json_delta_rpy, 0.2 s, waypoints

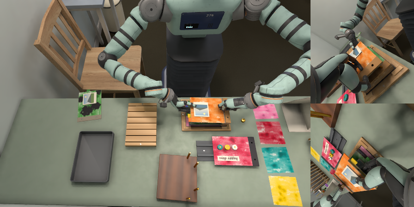R 514 -40 91, 13 99 5, 9 4 -100, 8, tips 14 32 102, 19 53 105, 5 52 105. L 524 101 78, 0 -11 -99, 0 99 -11, 9, tips 15 -23 91, 15 -53 92, 5 -37 55. Base. Camera 892 -164 883, -45 -6 -89, -2 100 -5

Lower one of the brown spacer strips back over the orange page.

{"right": {"position": {"x": -0.1, "y": 0.1, "z": 0.4}, "rotation": {"roll": 0.1, "pitch": 0.0, "yaw": 0.0}, "grip": 0.00, "thumb": {"thumb_x": 0.8, "thumb_y": 13.0, "thumb_z": -4.9}, "index": {"index_x": -0.5, "index_y": -6.0, "index_z": -1.3}, "middle": {"middle_x": -0.4, "middle_y": -6.9, "middle_z": -2.9}}, "left": {"position": {"x": -0.1, "y": 0.3, "z": 7.4}, "grip": 0.00, "thumb": {"thumb_x": 0.6, "thumb_y": -3.1, "thumb_z": -1.8}, "index": {"index_x": 0.7, "index_y": 4.3, "index_z": -1.8}, "middle": {"middle_x": 0.0, "middle_y": 0.0, "middle_z": -0.1}}}
